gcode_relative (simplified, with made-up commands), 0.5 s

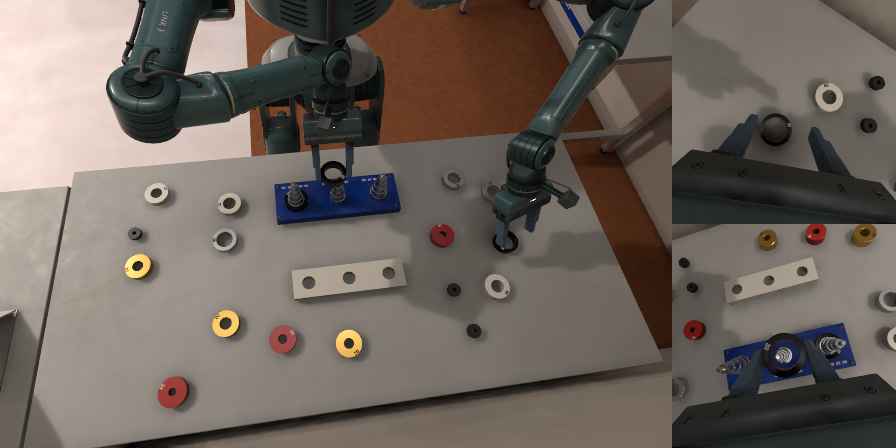R 340 -13 149, 50 -1 -87, -1 -100 0, 54. L 495 381 70, 47 15 -87, 33 -94 2, 71. Base. Camera 729 -79 787, -39 8 -92, 13 99 3

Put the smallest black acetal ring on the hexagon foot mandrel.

T1 G91 G1 X-6.1 Y11.8 Z-56.2 A0.3 B0.1 C0.2 S44.3
T2 G91 G1 X0.4 Y5.9 Z-6.9 A0.0 B0.1 C0.5 S71.0
